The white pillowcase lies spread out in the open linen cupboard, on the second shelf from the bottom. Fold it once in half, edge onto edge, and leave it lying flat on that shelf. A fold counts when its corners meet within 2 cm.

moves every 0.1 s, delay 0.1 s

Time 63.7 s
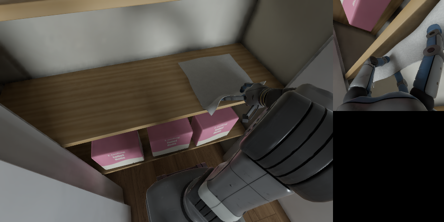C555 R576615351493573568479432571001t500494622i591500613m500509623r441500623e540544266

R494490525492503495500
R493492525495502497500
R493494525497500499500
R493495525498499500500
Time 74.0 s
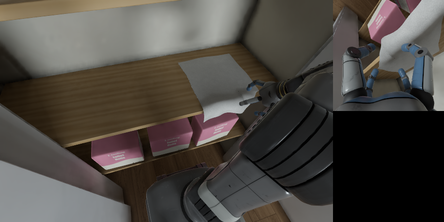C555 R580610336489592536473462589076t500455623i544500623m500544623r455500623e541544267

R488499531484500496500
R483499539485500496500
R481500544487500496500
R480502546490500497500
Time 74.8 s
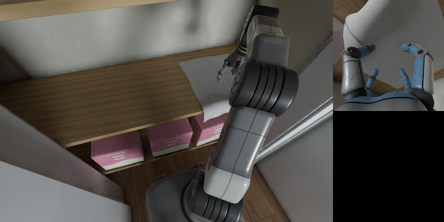C555 R566613369499600504471496596076t500455623i544500623m500544623r455500623e547563304

R487516532497500499500
R492518521498500499500
R496516510
R499512502
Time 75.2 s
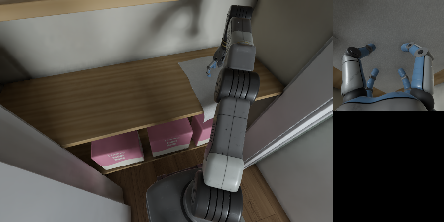C555 R560622382500600499472501596076t500455623i544500623m500544623r455500623e546577316

R503505494
R505504486
R507504479
R509504473
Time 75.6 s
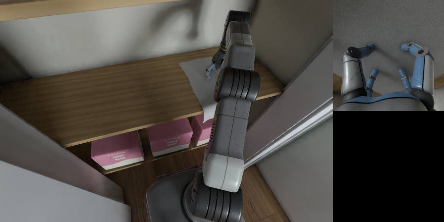C555 R561622378500600500471500596075t500456623i544500622m500545623r455500623e546569311

R510504470
R510503470
R510503470
R509503471
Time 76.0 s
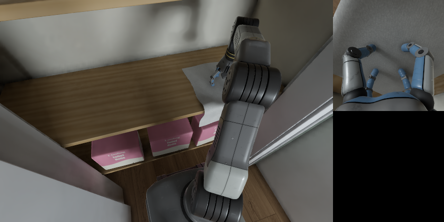C555 R565622366500600500471500596074t500457623i544500622m500545623r455500623e546559300

R508503475
R506503481
R504503489
hold
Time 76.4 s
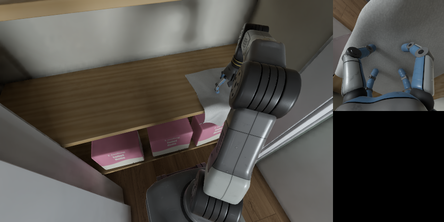C555 R568622358500600500471500596074t500457623i544500622m500545623r455500623e546555294

R502503497
hold
R501503498
hold
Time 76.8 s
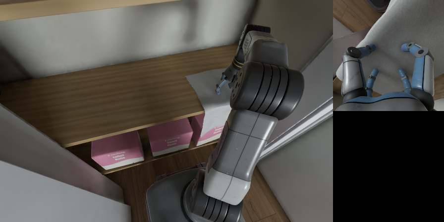C555 R568622357500600500472500596075t500456623i544500622m500545623r455500623e546554294

hold
hold
hold
hold
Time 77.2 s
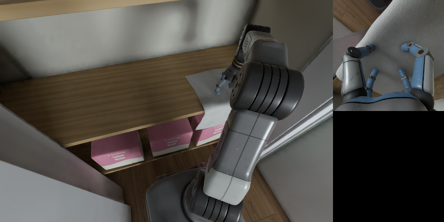C555 R568622357500600500471500596075t500456623i544500622m500545623r455500623e546554294

hold
hold
hold
hold
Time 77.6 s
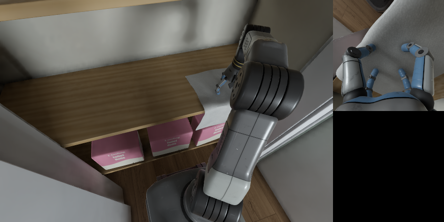C555 R568622357500600500471500596075t500456623i544500622m500545623r455500623e546554294

R499503505
R496503512
R494503518
R493504522
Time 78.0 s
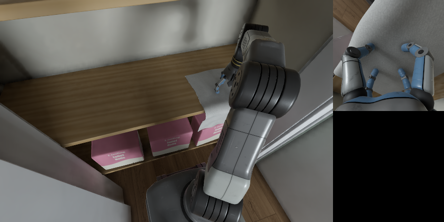C555 R566622361500600500471500596076t500454623i544500622m500544623r455500623e546557298

R492504523
R492504523500499500500
R492504523
R493504523
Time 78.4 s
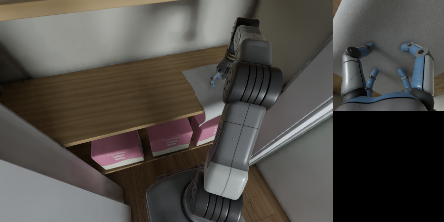C555 R563622372501600499471501596075t500455623i544500622m500543622r455500623e546564306

R493504524
R493504523500499501500
R493504520
R494504516
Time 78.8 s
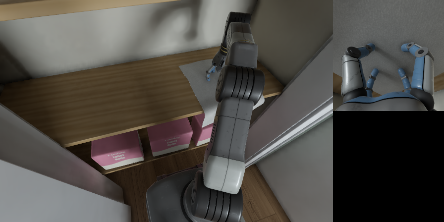C555 R560622380500600499470501595075t500455623i544500622m500543622r455500623e546574316

R497504510
hold
hold
hold
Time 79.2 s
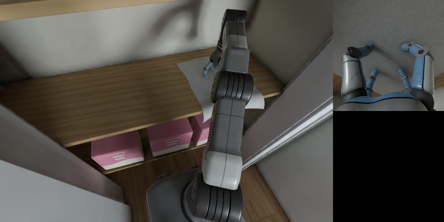C555 R559622383500600499470501595075t500455623i544500622m500543622r455500623e546579318

hold
hold
hold
hold
